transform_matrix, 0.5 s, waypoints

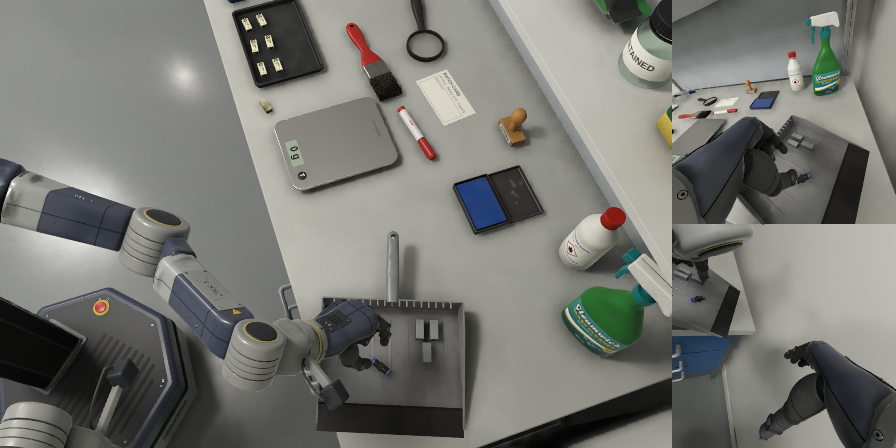R 592 5 173, 0 0 -100, 100 0 0, 96, tips 15 -12 123, 21 106 124, 4 106 125, -13 107 122, -28 104 102. L 738 284 119, 40 -1 -92, -23 -97 -9, 14, tips 15 -26 124, 15 -68 126, 7 -42 71, -10 -42 64, -21 -39 58. Camera 781 114 979, -21 35 -91, 89 45 -2
right matrix: -0.001 1.000 -0.002 0.592 1.000 0.001 -0.001 0.005 -0.001 -0.002 -1.000 0.173; gripper: 0.096; thumb: 0.015 -0.012 0.123; index: 0.021 0.106 0.124; middle: 0.004 0.106 0.125; ring: -0.013 0.107 0.122; little: -0.028 0.104 0.102
left matrix: 0.889 -0.231 0.396 0.738 -0.248 -0.969 -0.008 0.284 0.385 -0.091 -0.918 0.119; gripper: 0.014; thumb: 0.015 -0.026 0.124; index: 0.015 -0.068 0.126; middle: 0.007 -0.042 0.071; ring: -0.010 -0.042 0.064; little: -0.021 -0.039 0.058

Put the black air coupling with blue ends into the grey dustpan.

right matrix: -0.001 1.000 -0.001 0.592 1.000 0.001 -0.001 0.005 -0.001 -0.001 -1.000 0.173
left matrix: 0.890 -0.231 0.392 0.730 -0.248 -0.969 -0.008 0.284 0.382 -0.090 -0.920 0.135; middle: 0.007 -0.043 0.073; ring: -0.010 -0.041 0.065; little: -0.021 -0.039 0.059
